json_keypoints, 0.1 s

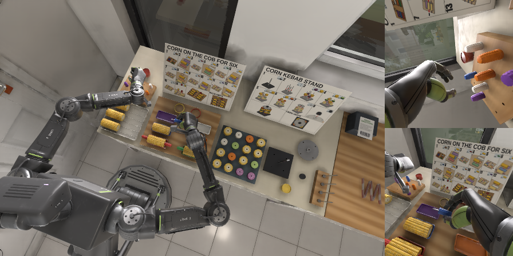R 513 -212 150, 0 53 -85, 100 3 1, 12, tips 14 33 124, 24 60 126, 6 58 125, -10 43 56, -22 42 51. L 686 135 117, 23 82 -53, -96 27 0, 25, tips 15 -27 125, 24 -67 126, 6 -67 125, -10 -40 66, -21 -39 60. Base. Camera 241 -380 1159, 25 9 -96, 33 -94 0
{"right": {"points": [513.4, -275.4, 251.5, 497.2, -212.4, 149.4, 528.8, -211.5, 149.9], "thumb": [14.4, 32.6, 124.3], "index": [23.8, 60.0, 125.9], "middle": [5.8, 58.3, 124.8], "ring": [-10.0, 43.4, 55.8], "little": [-21.5, 41.7, 50.8]}, "left": {"points": [658.1, 37.1, 180.2, 664.0, 141.4, 116.9, 707.6, 129.2, 117.1], "thumb": [15.3, -27.0, 124.8], "index": [23.6, -67.2, 125.6], "middle": [6.2, -67.3, 125.3], "ring": [-10.0, -40.3, 66.0], "little": [-21.3, -39.1, 59.6]}, "base": [0.0, 0.0, 0.000]}

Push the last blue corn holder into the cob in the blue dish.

{"right": {"points": [510.6, -280.6, 251.6, 500.5, -217.0, 149.8, 520.5, -216.5, 150.1], "thumb": [16.5, 44.8, 120.9], "index": [22.2, 52.6, 123.4], "middle": [5.8, 55.3, 123.8], "ring": [-10.3, 42.8, 55.9], "little": [-20.7, 40.9, 51.7]}, "left": {"points": [655.3, 31.9, 182.8, 661.7, 136.2, 119.6, 705.3, 123.9, 119.9], "thumb": [15.3, -26.7, 124.8], "index": [23.6, -67.1, 125.6], "middle": [6.2, -67.4, 125.3], "ring": [-10.0, -40.3, 66.1], "little": [-21.4, -39.1, 59.8]}}
